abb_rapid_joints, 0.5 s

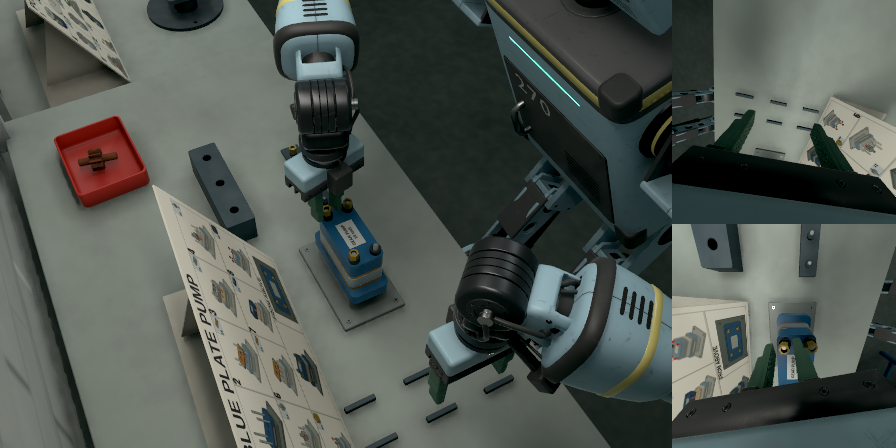R joints 136 13 -112 90 -68 74 146, 497 -31 148, 0 0 -100, -97 -23 0, 25. L joints 120 60 -82 106 97 -102 -42, 473 324 198, 0 0 -100, 100 1 0, 78. Torso joints 430. Base. Camera 775 598 992, -26 -55 -79, -90 44 -1
T_ROB_R: MoveAbsJ [136.2,13.4,-111.9,90.3,-67.8,74.4,146.2], vmax, fine, tool0;
T_ROB_R: g_MoveTo 25.2;
T_ROB_L: MoveAbsJ [120.3,59.7,-82.0,106.2,96.9,-102.2,-41.9], vmax, fine, tool0;
T_ROB_L: g_MoveTo 78.0;
Set_torso [429.7];
Set_base [0.0,0.0,0.0];

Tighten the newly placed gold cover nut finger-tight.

T_ROB_R: MoveAbsJ [133.4,14.4,-108.2,90.3,-70.9,77.2,116.0], vmax, fine, tool0;
